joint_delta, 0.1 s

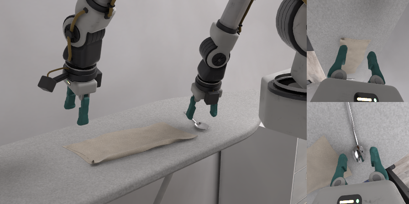R joints -39 49 -13 108 -30 14 86, 462 -31 925, 31 -15 -94, -44 -90 0, 56. L joints 43 41 23 103 -13 24 -113, 501 345 1010, 30 -3 -95, 95 -11 31, 50. Torso joints 776. Camera -229 790 1299, 70 -65 -31, -68 -73 -1

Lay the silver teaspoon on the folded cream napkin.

R496516496494501490505500 L500500500499500500500500
